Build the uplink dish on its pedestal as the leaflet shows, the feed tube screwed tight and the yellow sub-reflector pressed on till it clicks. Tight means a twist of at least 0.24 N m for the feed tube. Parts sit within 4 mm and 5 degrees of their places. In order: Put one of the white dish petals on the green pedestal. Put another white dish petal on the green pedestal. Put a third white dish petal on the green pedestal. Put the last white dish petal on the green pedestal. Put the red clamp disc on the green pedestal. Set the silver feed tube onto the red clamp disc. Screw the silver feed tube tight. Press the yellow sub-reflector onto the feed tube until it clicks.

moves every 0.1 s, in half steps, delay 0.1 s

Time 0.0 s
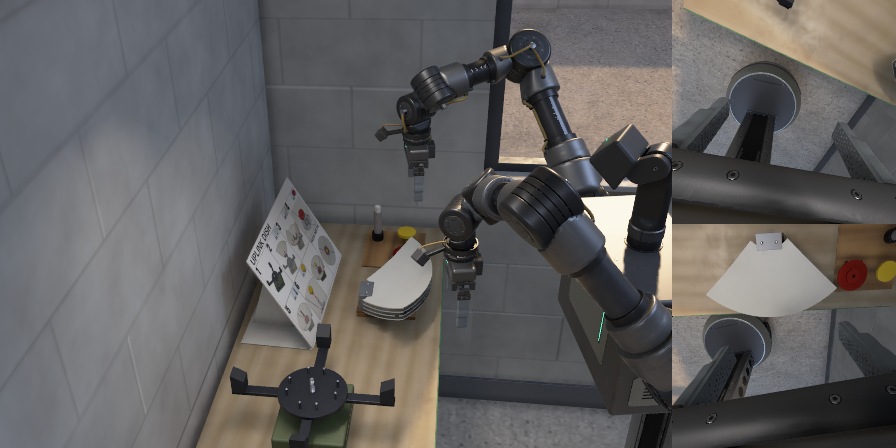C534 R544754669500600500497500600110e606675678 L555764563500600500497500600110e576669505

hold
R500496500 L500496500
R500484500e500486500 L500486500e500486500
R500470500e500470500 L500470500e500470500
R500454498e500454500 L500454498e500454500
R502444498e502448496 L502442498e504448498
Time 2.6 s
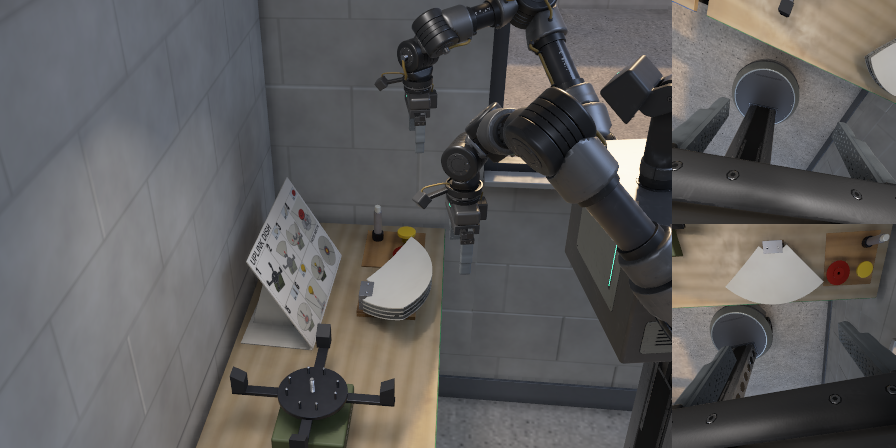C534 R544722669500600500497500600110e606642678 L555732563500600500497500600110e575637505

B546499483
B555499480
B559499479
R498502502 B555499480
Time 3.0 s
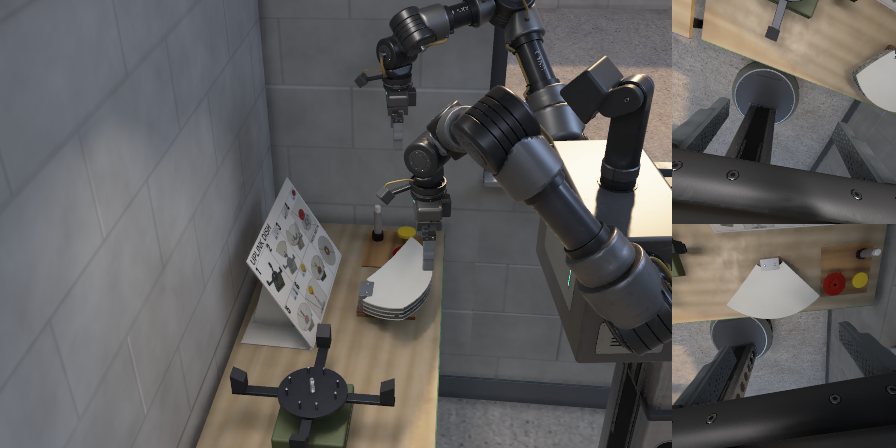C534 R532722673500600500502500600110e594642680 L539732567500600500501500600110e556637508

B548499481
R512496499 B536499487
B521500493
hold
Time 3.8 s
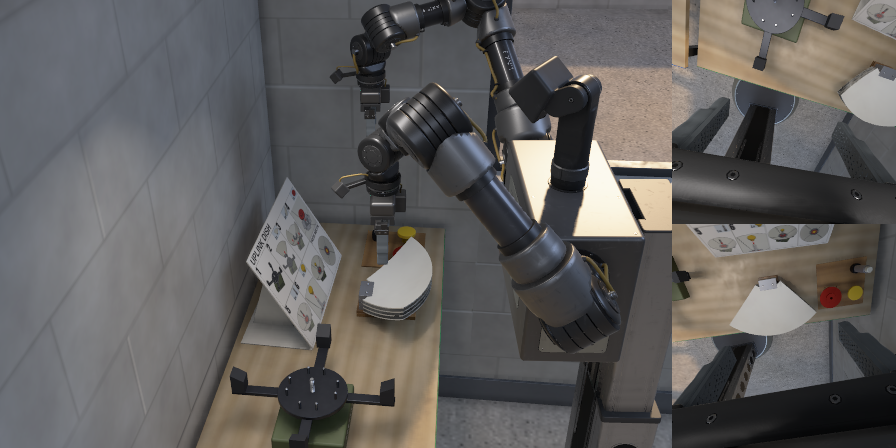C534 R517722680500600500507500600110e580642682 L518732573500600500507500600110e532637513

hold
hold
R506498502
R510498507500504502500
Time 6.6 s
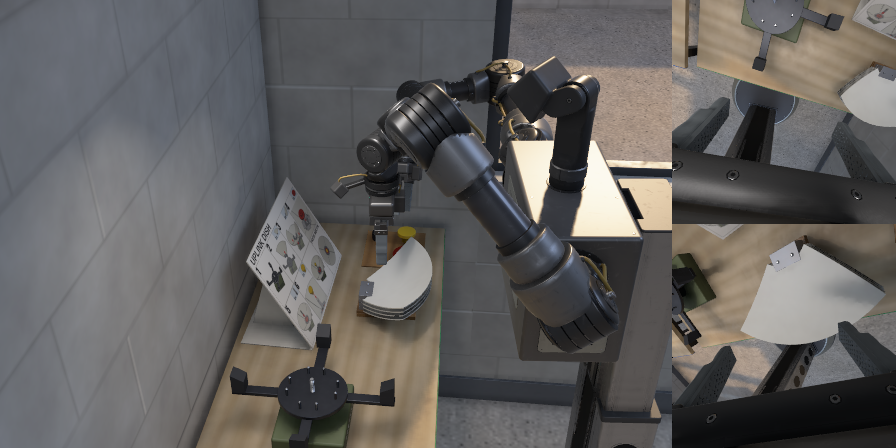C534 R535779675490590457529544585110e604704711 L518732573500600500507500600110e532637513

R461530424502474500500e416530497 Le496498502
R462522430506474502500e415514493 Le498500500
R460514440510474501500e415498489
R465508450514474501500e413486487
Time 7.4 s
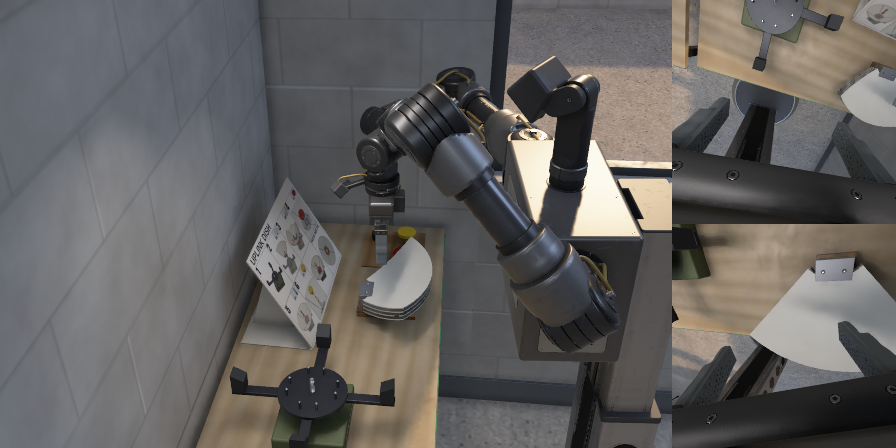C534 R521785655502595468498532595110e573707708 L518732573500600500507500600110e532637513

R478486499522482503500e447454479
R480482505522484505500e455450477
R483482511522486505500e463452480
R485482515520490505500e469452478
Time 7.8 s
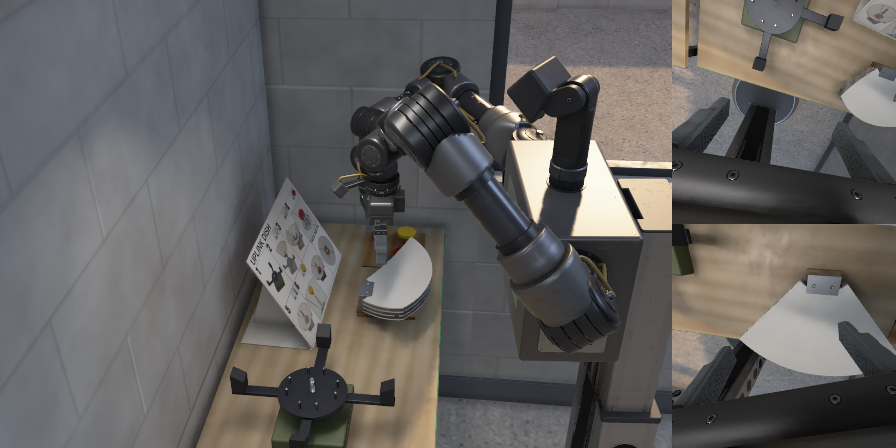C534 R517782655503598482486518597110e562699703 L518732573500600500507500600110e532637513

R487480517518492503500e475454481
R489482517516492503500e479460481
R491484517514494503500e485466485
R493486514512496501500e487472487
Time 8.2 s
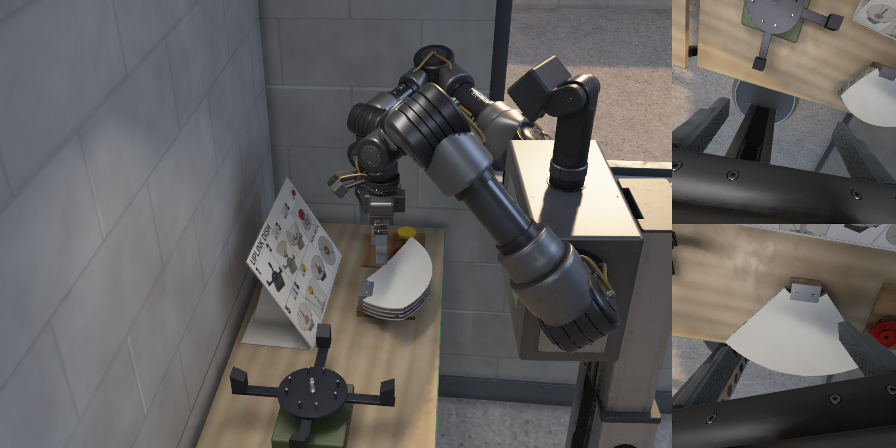C534 R514779658501600494480506598110e557690700 L518732573500600500507500600110e532637513

R495488512510496501500e491478490
R496492508e494484492
R498496504504498502500
hold
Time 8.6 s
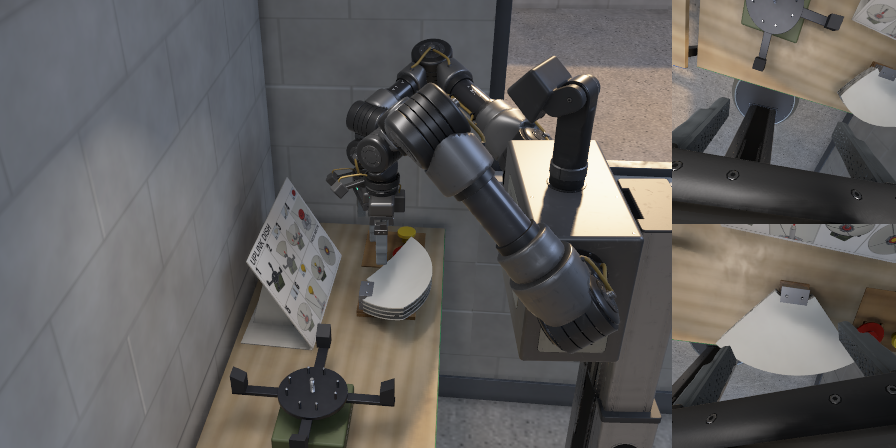C534 R513777660500600499478501598110e556686698 L518732573500600500507500600110e532637513

hold
R500498500
hold
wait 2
R498524504500504496500 L510500473
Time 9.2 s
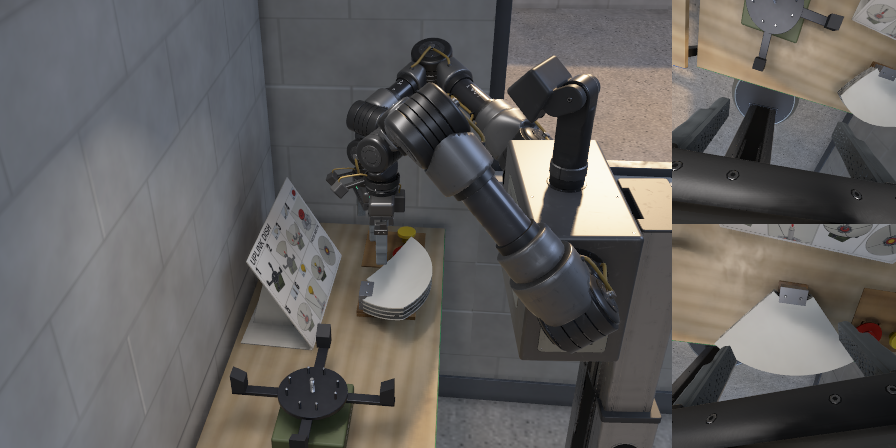C534 R513777660500600500478500598110e556685698 L518732573500600500507500600110e532637513

R497552510502510492500 L521500443
R493594516503522482500 L534500400
R489620519504532474460e430572470 L543502373
R493640518502540466500 L547500355
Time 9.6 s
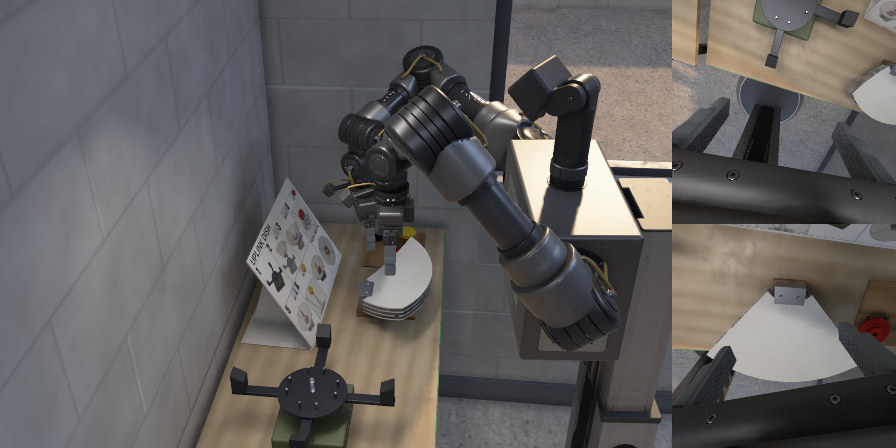C534 R513789663508600501487500599110e551689696 L522732561500600500507500600110e531635504

R497644516500542466500 L549498351e522478366
R501632512498534472500e446602461 L546496365e531482374
R502610508499522482500e464592468 L543496385
R502580502 L533498414
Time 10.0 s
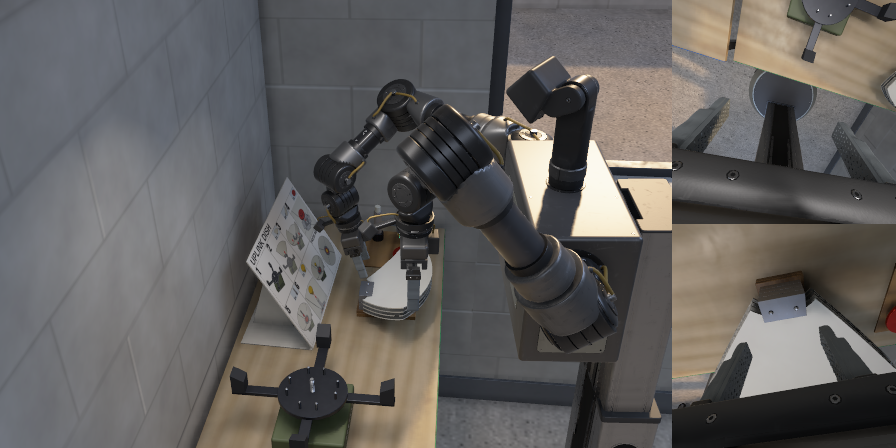C534 R512814665528596496511500599070e537707688 L531732535499600501507499600110e534631480

R500554500 L523498441
R500526500 L512500469
R500510500
hold
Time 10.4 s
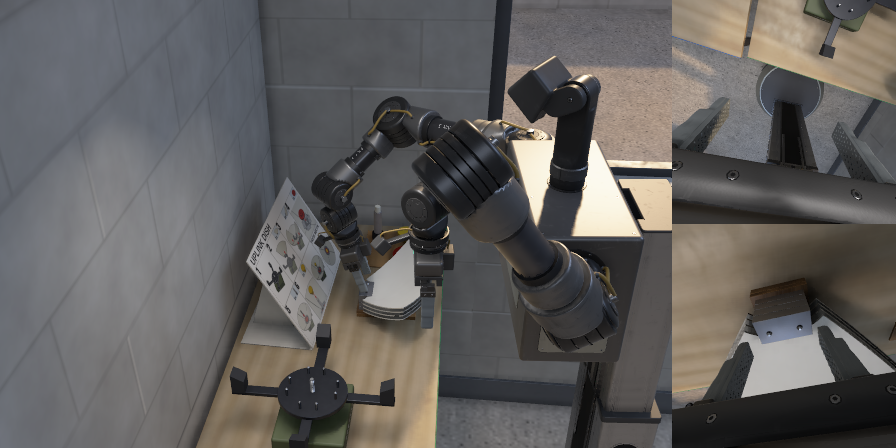C534 R512824665530595496514500599070e534717685 L535732524500600500507500600110e538631467

hold
L500500500
R498504500500502500500
R494512502
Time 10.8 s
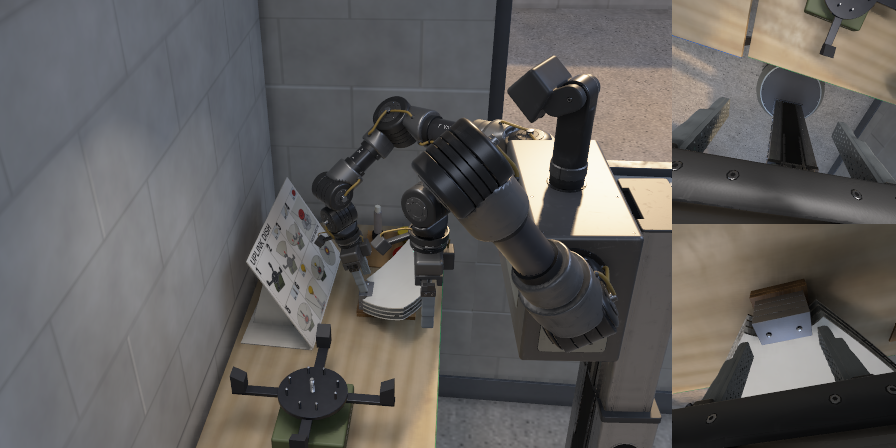C534 R512824666530595495514500599070e534717685 L535732525500600500507500600110e538631467

R492522502500502500500
R494530504
R498530502502502502500
R498524500
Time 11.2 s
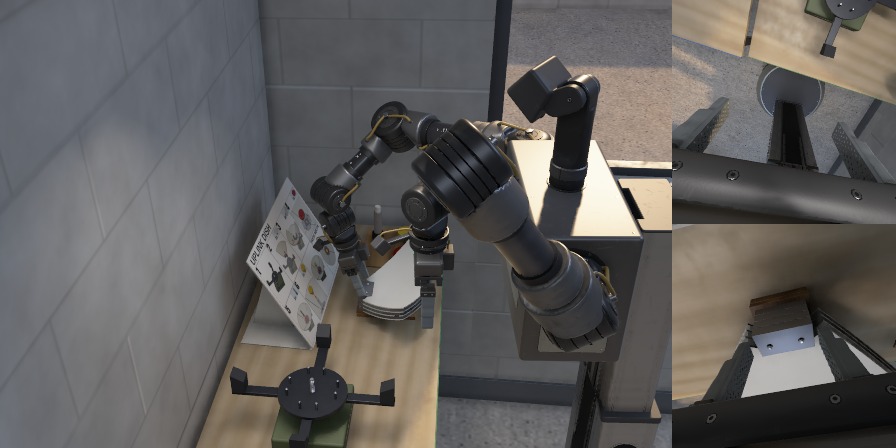C534 R511828666530595495515500599070e533719684 L535732524500600500507500600110e538631467

R498514498
R500508498500500500500
R500508498
hold
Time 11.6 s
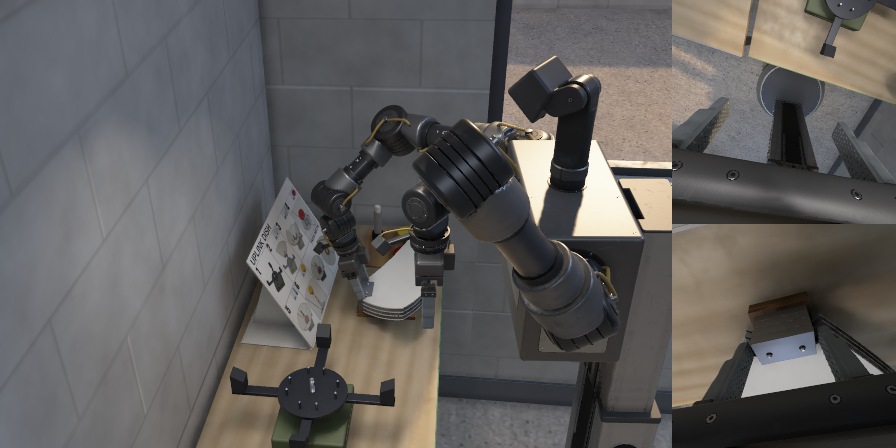C534 R511830666529596496516499599070e533722683 L535732524500600500507500600110e538631467

R500508498498500500460
R500508498498500500460
R500508498498500500460
R502508498500500500460
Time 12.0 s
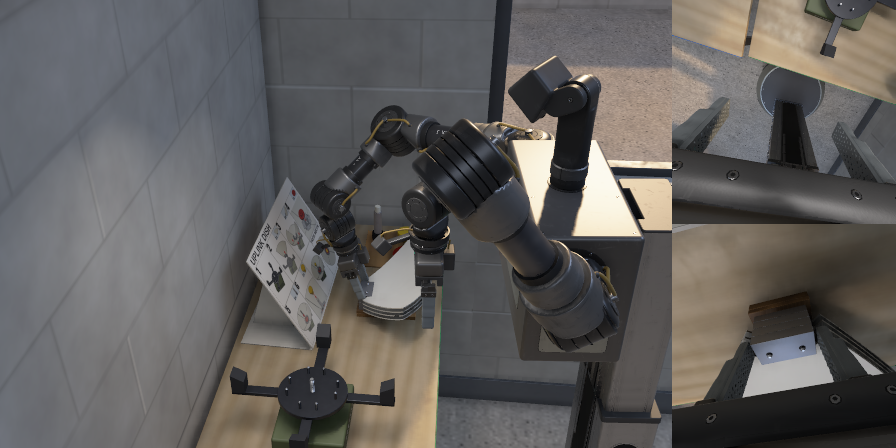C534 R510830666529595496516500599064e532722683 L535732524500600500507500600110e537631467

R502508500500500502490
R502508500500500500490
R502502500500500500490
R502494500
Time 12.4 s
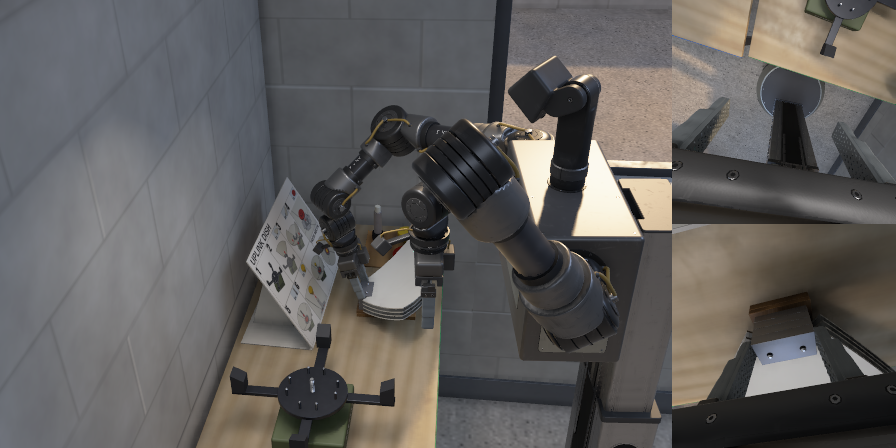C534 R510830666529596496516500599064e533722683 L535732524500600500507500600110e538631467

R502480500
R500464502
R500458500
R502464500
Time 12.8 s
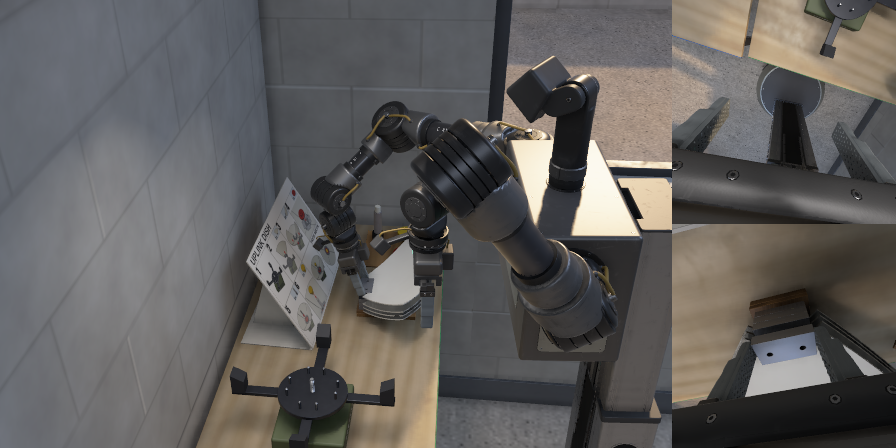C534 R510826666529596496516500599064e534720684 L535732525500600500507500600110e538631467

R502476498
hold
hold
hold
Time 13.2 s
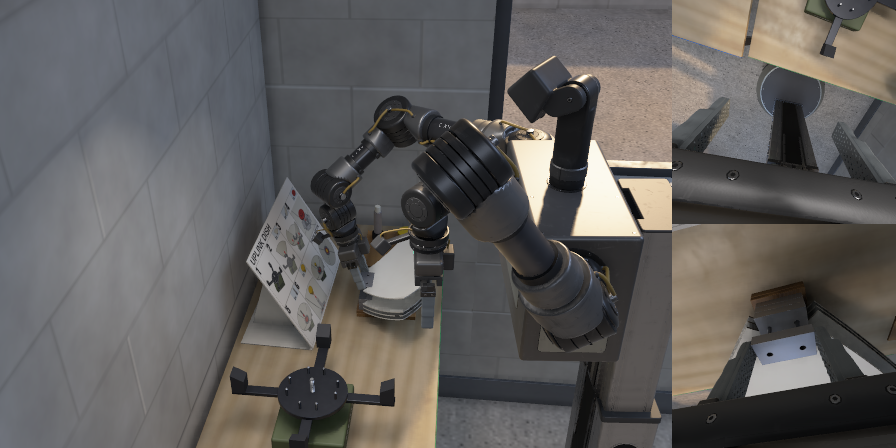C534 R511822666529596496516500599064e535717686 L535732524500600500507500600110e538631467

hold
R495484480500496498500e487486489
R490468459500486498500e477476479
R483450425498460498500e460462460
R484444401500434498500
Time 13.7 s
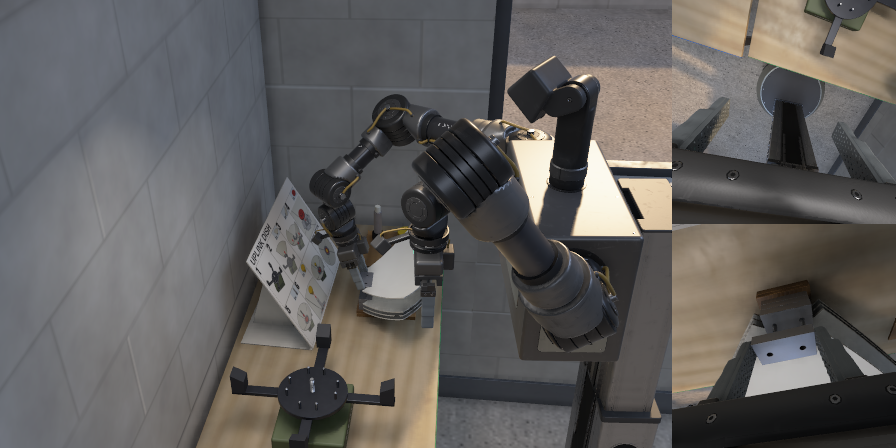C534 R510820663529596496512500599064e533715684 L535732525500600500507500600110e538631467

R483442389500410498500
R484446393500400500500
R484450399498394500500e438454406
R484456403500392498500e440456397 Le502500500
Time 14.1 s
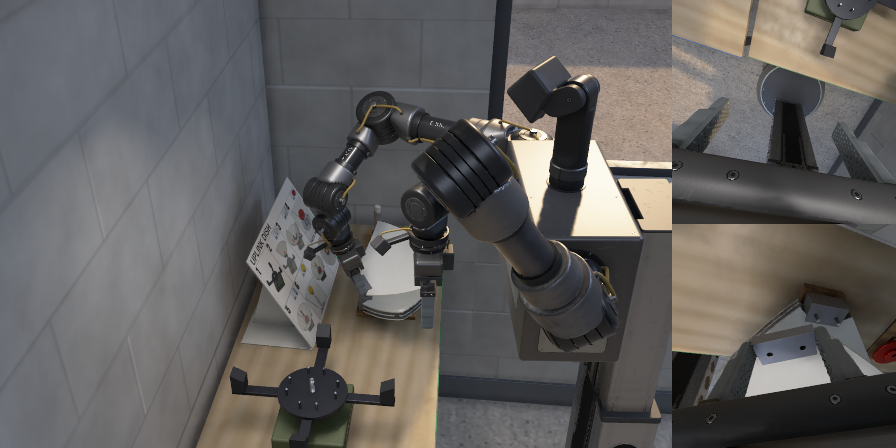C534 R506810644527596511461500592064e521707671 L535732524500600500507500600110e538631467

R482462403500390498500e445460391
R476464403500392500500e456464396
R472474403500394500500e464468398
R466474404502394500500e470468402
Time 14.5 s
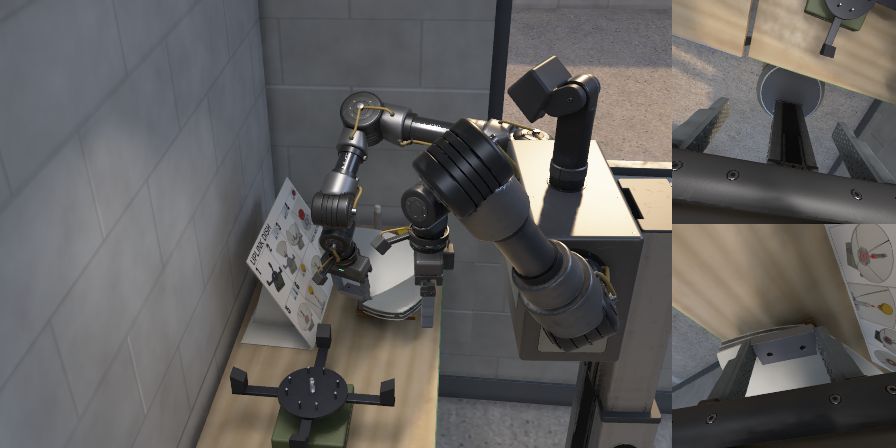C534 R503803626513596525410501543064e511699652 L535732524500600500507500600110e538630467

R460476402502392500500e476468405
R454480403500392500500e483474415
R448484401500392500500e489478422
R444488397500392502500e492484434
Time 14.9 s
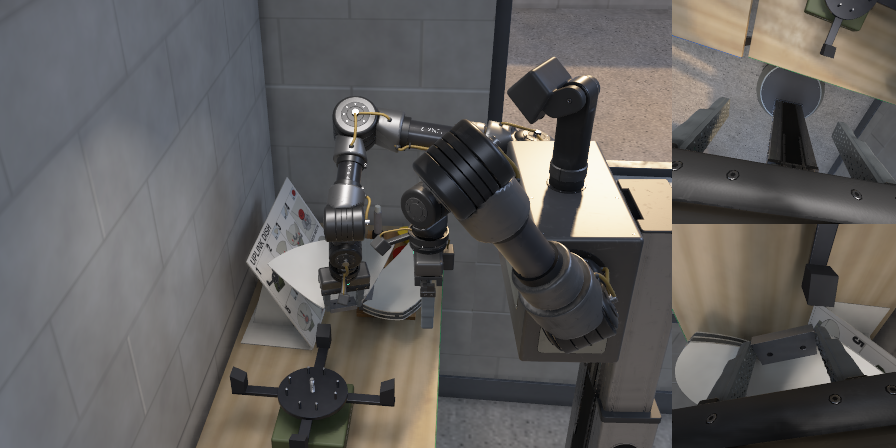C534 R496798607493596528404501473064e507694634 L535732524500600500507500600110e538631467

R438494394500394502500e494490440
R431500390500396502500e495498450
R421514384500400502500e495514444
R419528385498412502500e493540452
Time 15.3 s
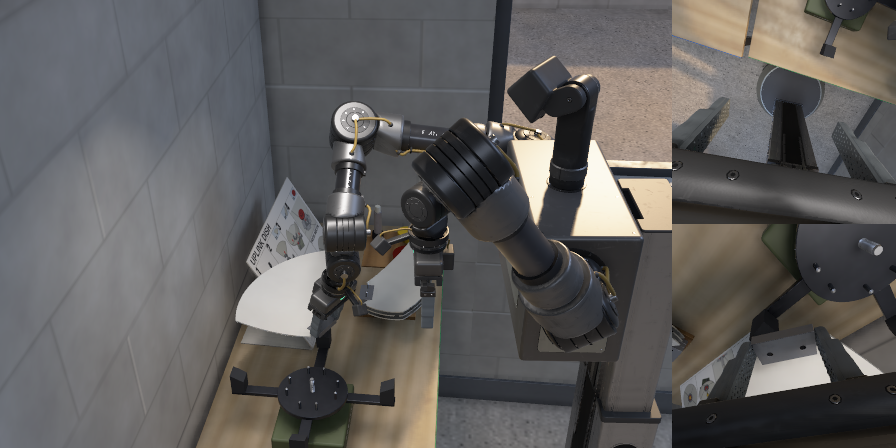C534 R484797587477596516445501416064e505692622 L535732524500600500507500600110e538630467

R428540400498444502500e493560448
R445546419498474502500e497558446
R465544448
R480534467
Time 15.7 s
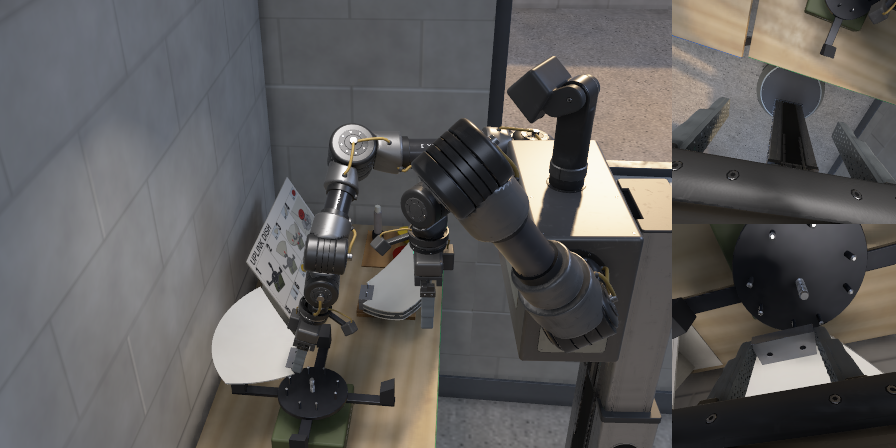C534 R471804568473596505485501401064e504701612 L535732524500600500507500600110e538630467

R491520487
hold
hold
R500500502500500502500
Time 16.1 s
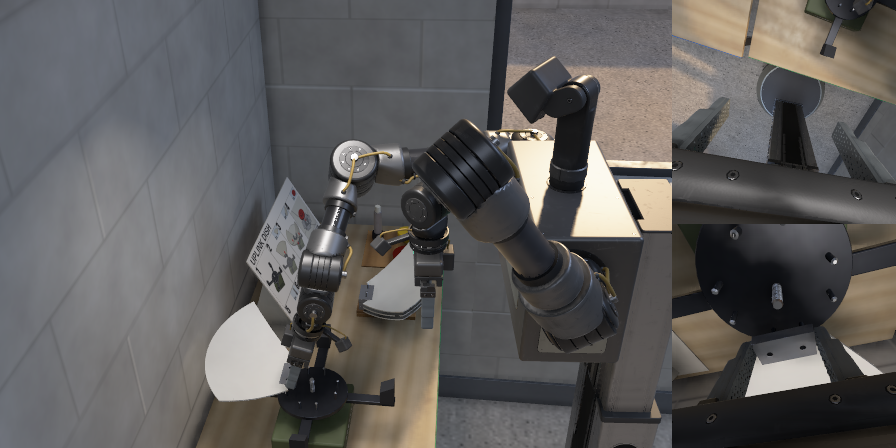C534 R468809563472596504485500401064e504706607 L535732524500600500507500600110e538631467

hold
hold
R500500498500500504500
R498502496e498512502
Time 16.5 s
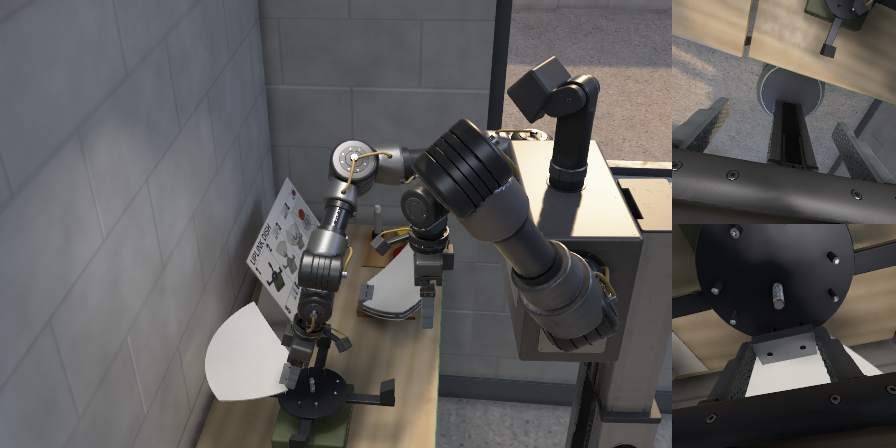C534 R468809564472596504485500401064e504706607 L535732524500600500507500600110e538631467

R498508494500500504500e500522502
R496514494500500504500e500524502
R498514494e500520502
R498508498e500512502
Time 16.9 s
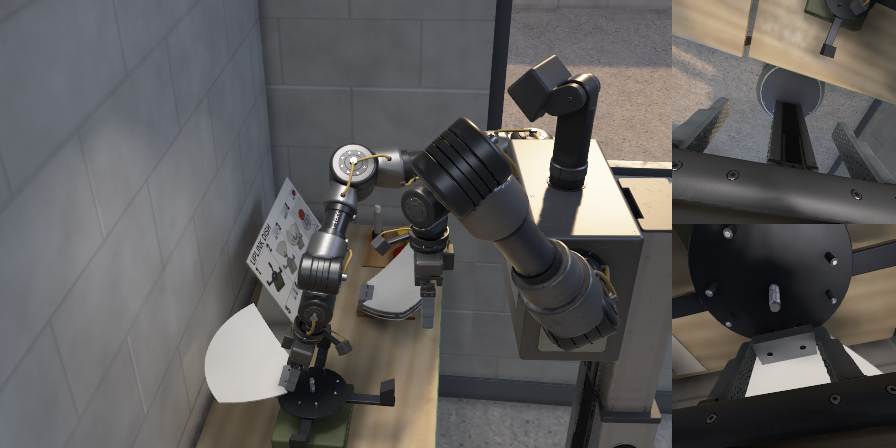C534 R468810563470595504485500401064e504709607 L535732524500600500507500600110e538630467

R500504500e500506504
R500506500e500506500
R500512500e500508498 Le496498502
R500512500e502506498
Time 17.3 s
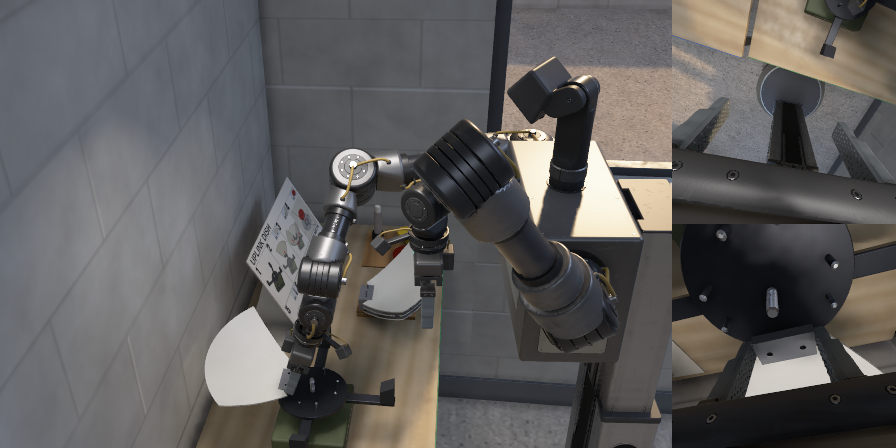C534 R467812562470595504485500401064e504711607 L535732524500600500507500600110e538631467

R500506500 Le494492502
hold
hold
hold
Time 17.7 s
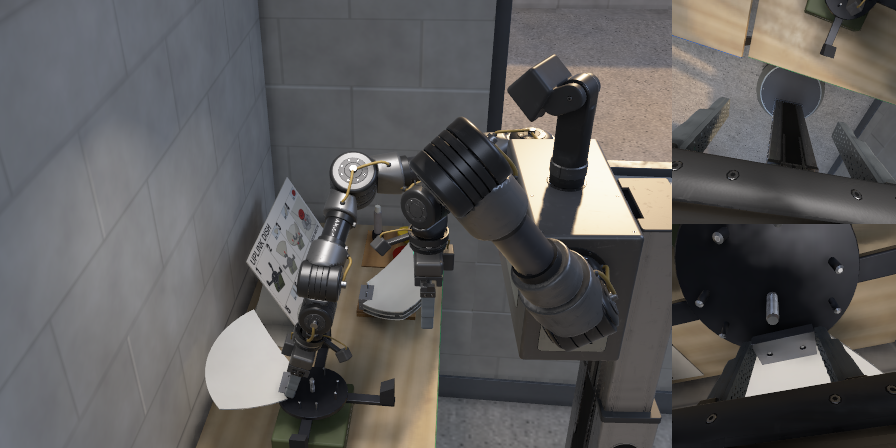C534 R468814562470595504485500401064e505713607 L535732524500600500507500600110e538631467

R500496500
hold
R500500500
R500506500
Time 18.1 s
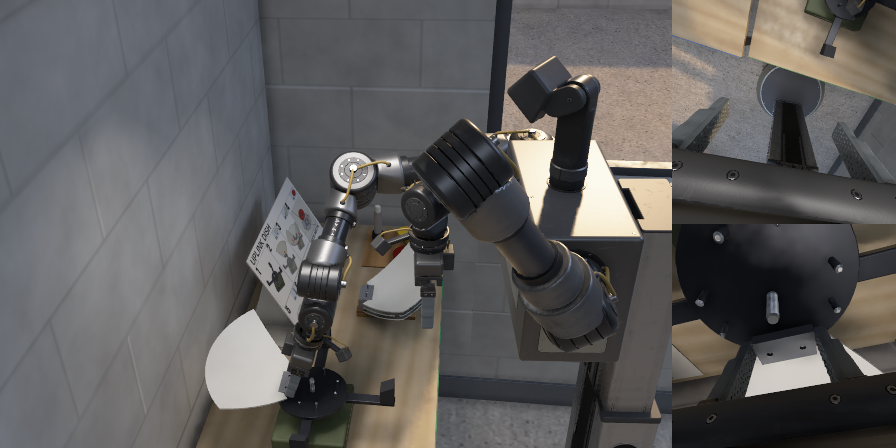C534 R467814563470595504485500401064e505713607 L535732524500600500507500600110e538630467

R500512500
R500516500
R500516500
R500512500
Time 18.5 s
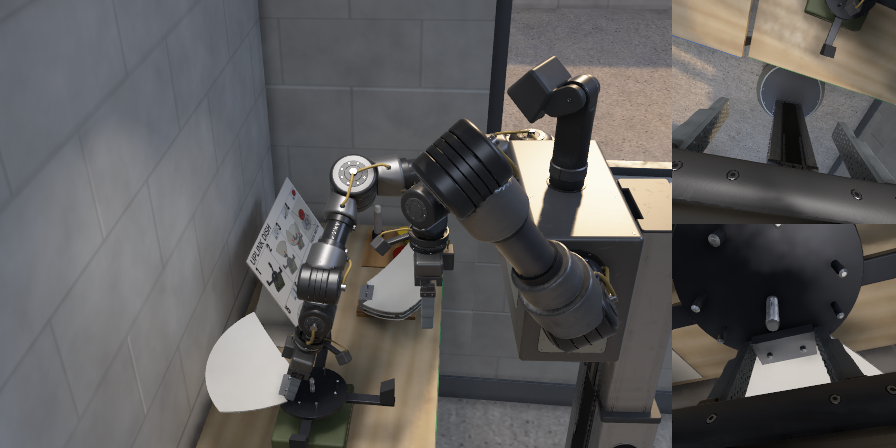C534 R467817562470595504485500401064e505714606 L535732524500600500507500600110e538630467

R500510500500500500514
R500510500500500500506
hold
hold
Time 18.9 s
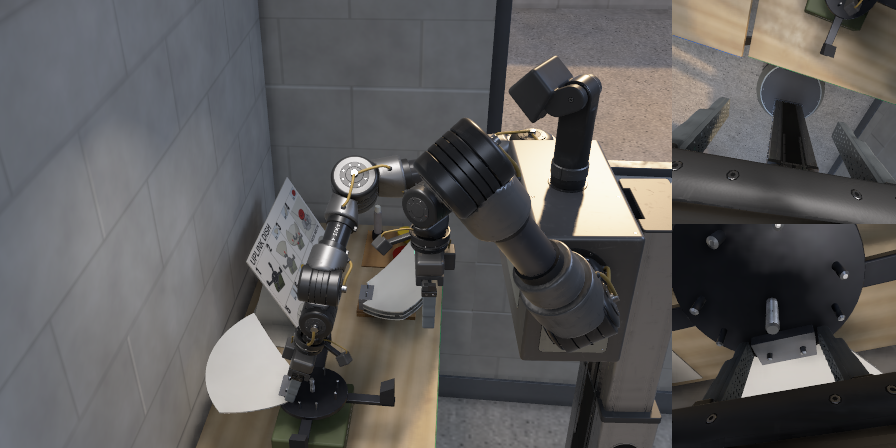C534 R468817562469595505485500401070e505715606 L535732524500600500507500600110e538630467

R498504502
R498486502
R500462506
R510432527500500496500e494440538
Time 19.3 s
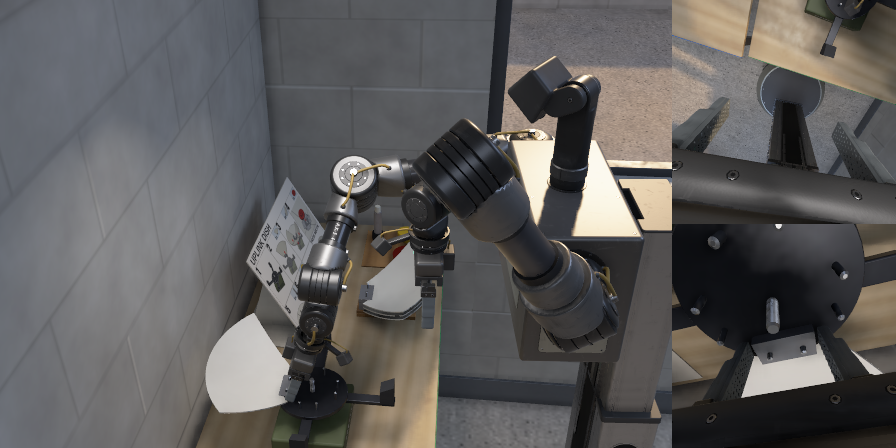C534 R467816563469595504485500401070e505715606 L535732524500600500507500600110e538631467

R525418557498500494500e496424570 Le500500500
R542426594497500488500
R553450621497500480500
R558472637496500474500
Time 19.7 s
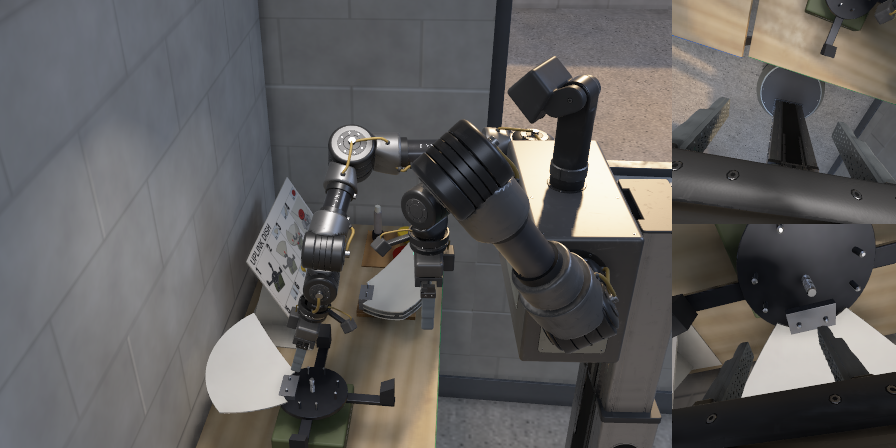C534 R473802574474596503485499401070e504703618 L535732524500600500507500600110e538631467

R563492643496500470500
R563506645496500468500e536488636
R561514643496500468500
R558520641496500466500
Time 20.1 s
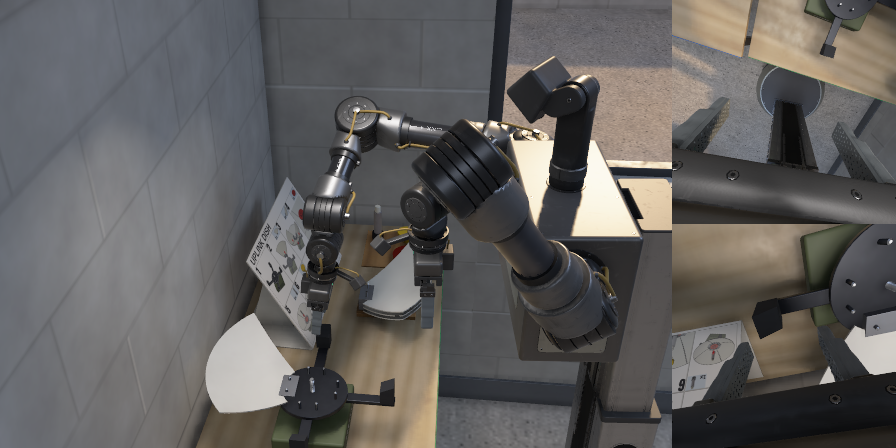C534 R484801601492600501485500401070e509698644 L535732524500600500507500600110e538631467

R558526641496500466500
R556532641496500468500
R554536639496500470500e549536587
R554542633496500472500e549554579
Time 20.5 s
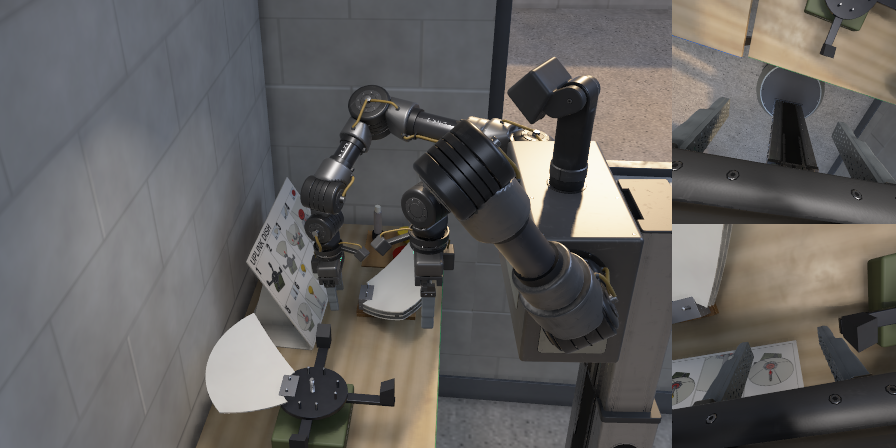C534 R494806627512599498485500401070e517700665 L535732524500600500507500600110e538631467

R556550633497500476500
R552556627497500482500
R547558619499500488500e547546549
R538558602e540546540
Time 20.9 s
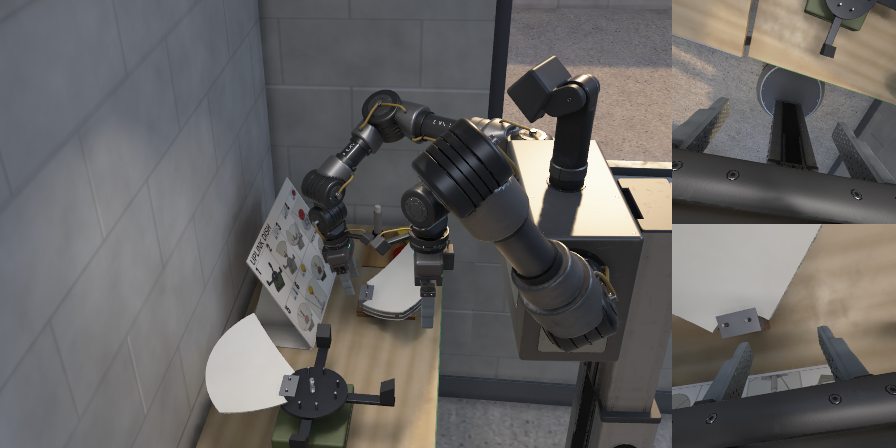C534 R504815652527596495485499401070e527709678 L535732524500600500507500600110e538631467

R529556580
R517550551
R510540525
R502522508
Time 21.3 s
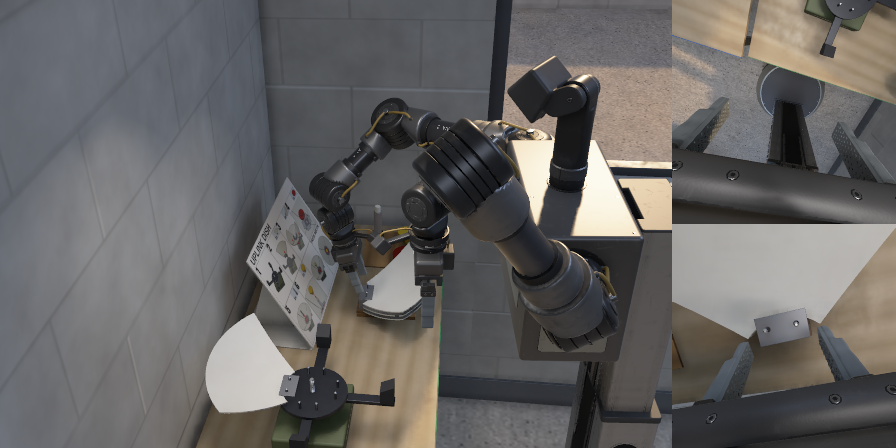C534 R509826666529596495485499401070e533717684 L535732525500600500507500600110e538631467

hold
hold
hold
R506506496
R512514491500502498500
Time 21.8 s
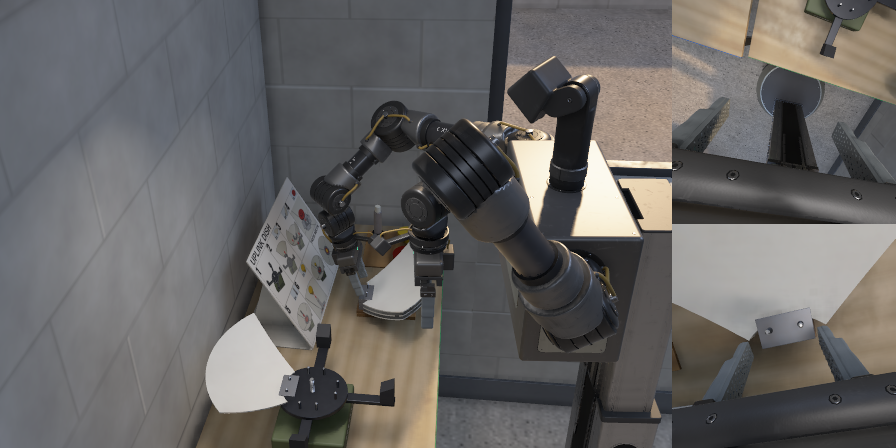C534 R510827667528596496485500401070e533719684 L535732524500600500507500600110e538631467

R512524491
R504526496
R500524500
R500518500
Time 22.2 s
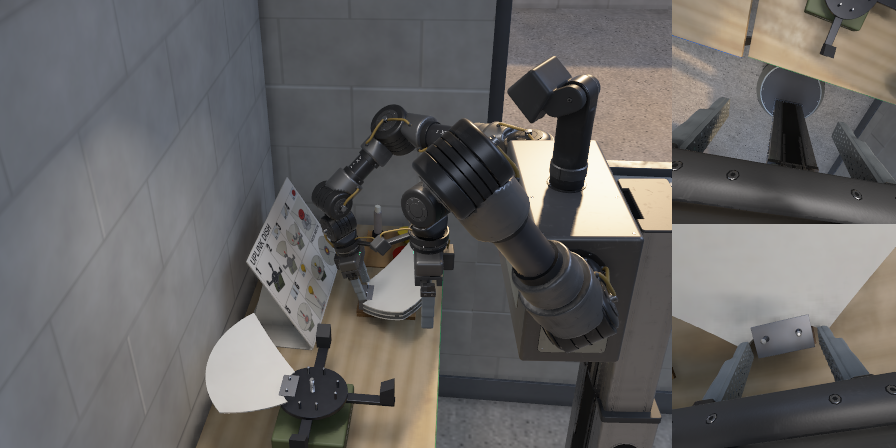C534 R511831666529596495485500401070e533722683 L535732524500600500507500600110e538631467

R500512500
R500508500
hold
R500508500500500500460
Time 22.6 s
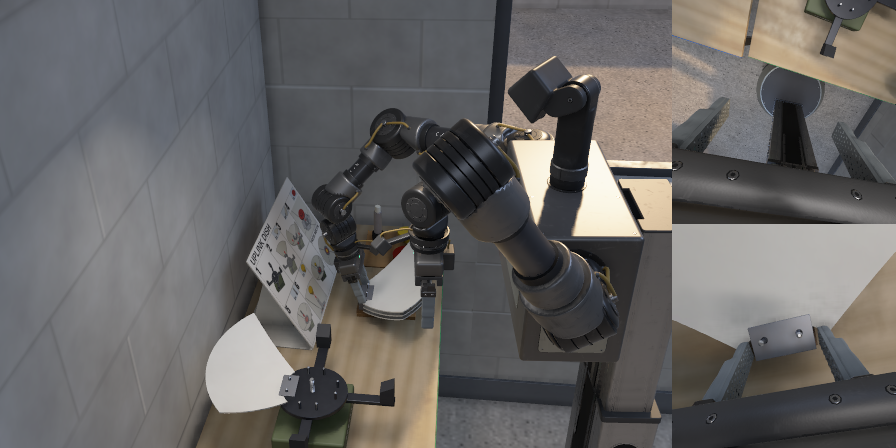C534 R511833666529596496485500401070e532723682 L535732524500600500507500600110e538631467

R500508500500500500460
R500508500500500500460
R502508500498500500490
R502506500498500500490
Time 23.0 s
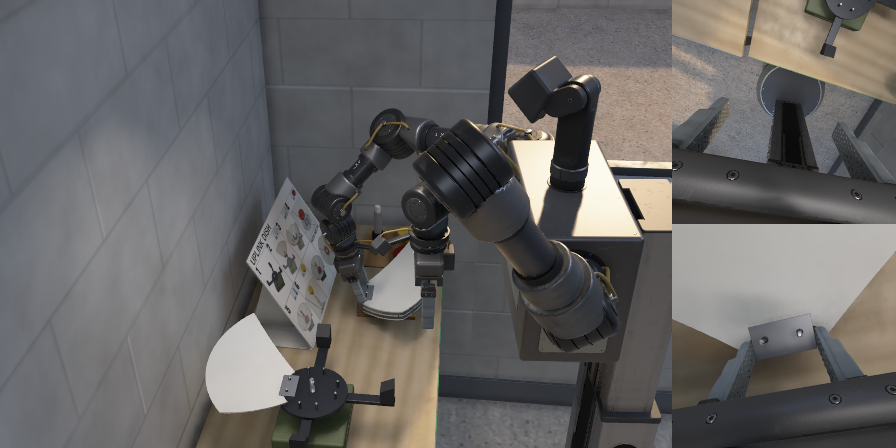C534 R511833666529596496485500401064e532723682 L535732524500600500507500600110e538631467

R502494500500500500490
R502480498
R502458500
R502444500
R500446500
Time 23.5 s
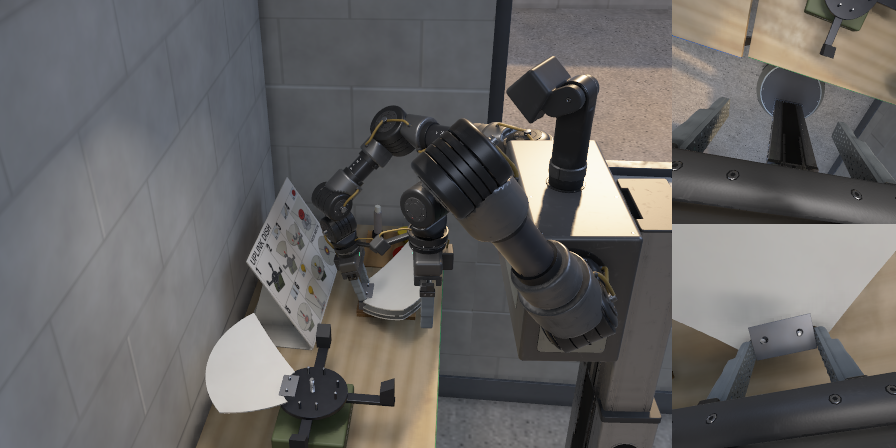C534 R511830666529596496485500401064e533721684 L535732525500600500507500600110e538631467

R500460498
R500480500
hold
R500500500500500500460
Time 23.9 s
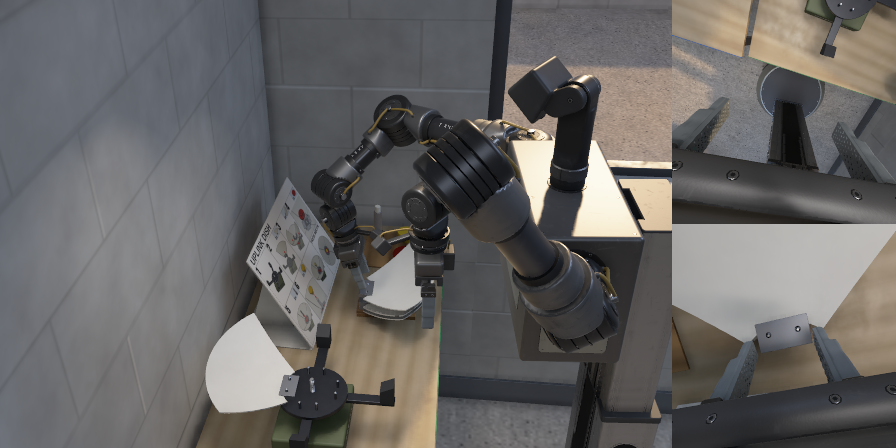C534 R511822666529596496485500401054e534716686 L535732524500600500507500600110e538631467

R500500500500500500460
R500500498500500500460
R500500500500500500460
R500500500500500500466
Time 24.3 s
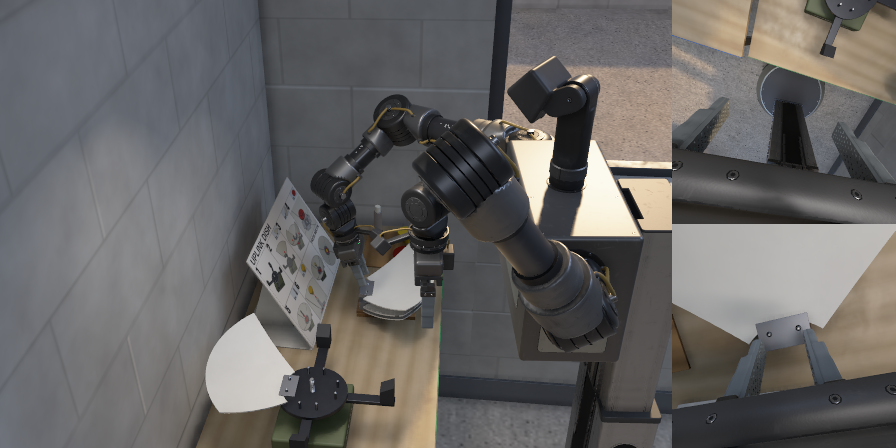C534 R511822666529596496485500401034e534716686 L535732524500600500507500600110e538631467

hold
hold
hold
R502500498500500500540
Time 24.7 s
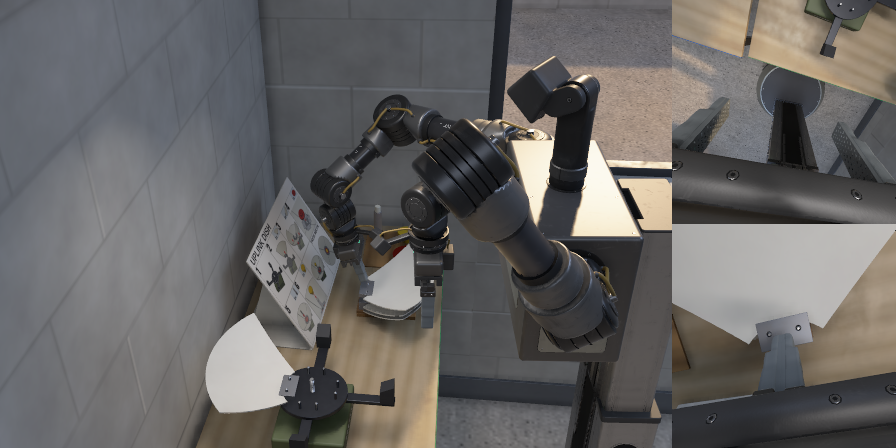C534 R511822666529596496485500401000e534716686 L535732524500600500507500600110e538631467

R502500500500500500540
R500500500500500500540
R500500500500500500540
R500500500500500500540
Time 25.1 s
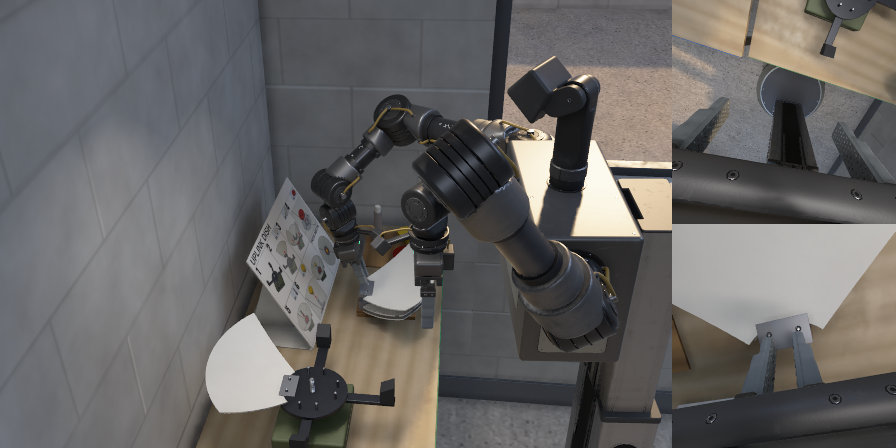C534 R511822666529596496485500401027e535716686 L535732524500600500507500600110e538631467

R500500500500500500529
hold
hold
hold
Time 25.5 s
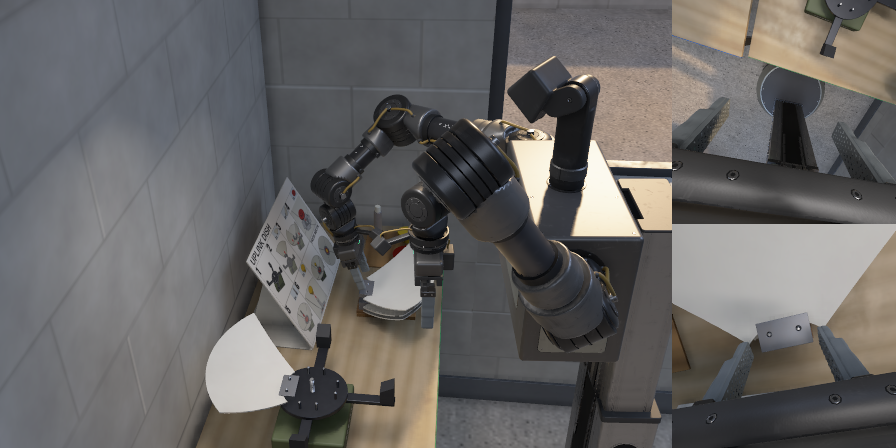C534 R511822666529596495485500401070e535716686 L535732524500600500507500600110e538631467

hold
R500512500
R500524500
R500536500
R500540500500498500500
R500542498
